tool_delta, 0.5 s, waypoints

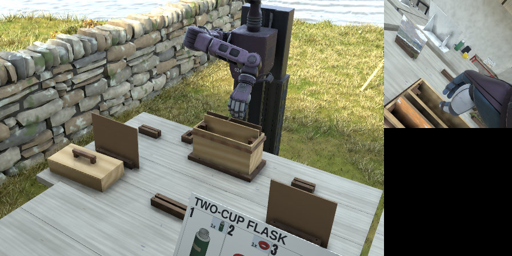R 188 662 1270, -4 100 -8, -47 -9 -88, 14, tips 13 26 104, 18 53 106, 3 53 105, -10 53 102, -23 54 92. Base. Camera 893, 0 49 87, 100 -1 0

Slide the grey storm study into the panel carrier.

R499498500500500500499t500500500i500501500m500500500r500501500l499499500 B507521500
